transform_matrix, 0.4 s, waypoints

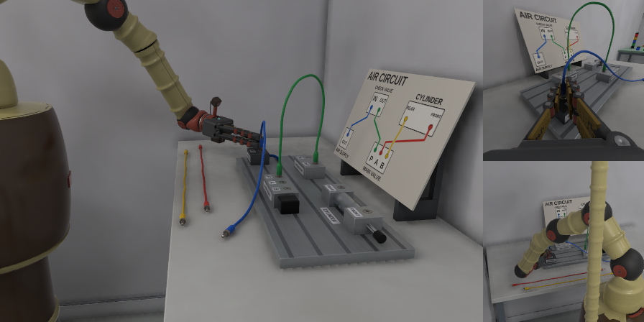R 719 38 867, 57 -81 -13, -82 -58 2, 12. Camera 322 -1012 1138, 30 91 -29, 95 -32 0
matrix: 0.095 -0.816 0.571 0.719 -0.093 -0.578 -0.811 0.038 0.991 0.024 -0.130 0.867; gripper: 0.012

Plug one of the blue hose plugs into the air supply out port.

matrix: 0.102 -0.814 0.571 0.718 -0.100 -0.580 -0.809 0.037 0.990 0.026 -0.140 0.852; gripper: 0.000
